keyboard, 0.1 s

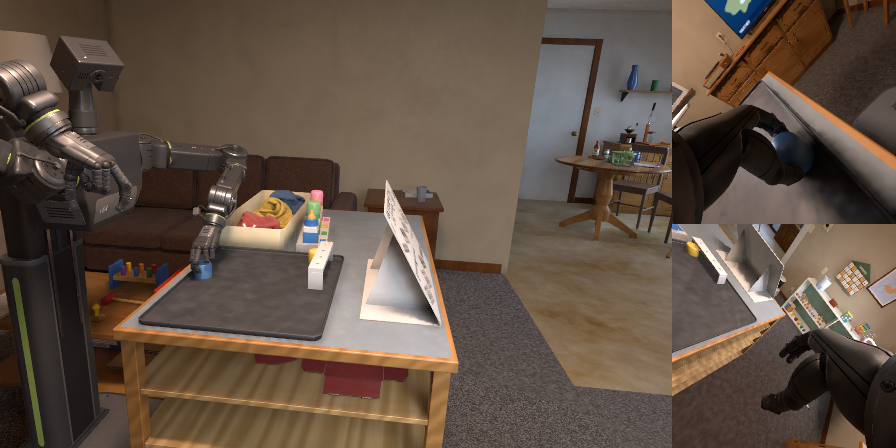R -376 188 728, 0 100 0, 98 0 18, 56, tips 13 5 105, 20 74 105, 5 74 105, -9 34 55, -18 33 50. L -357 488 1229, 0 100 0, 24 0 97, 43, tips 13 -11 105, 20 -67 106, 6 -67 105, -8 -34 55, -18 -33 49. Base. Camera 521, 1 27 96, 100 -4 0

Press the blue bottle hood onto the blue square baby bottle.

L> x16 thumb 0 -2 -1 index 0 2 -1 middle 0 2 -1 little 1 0 -1
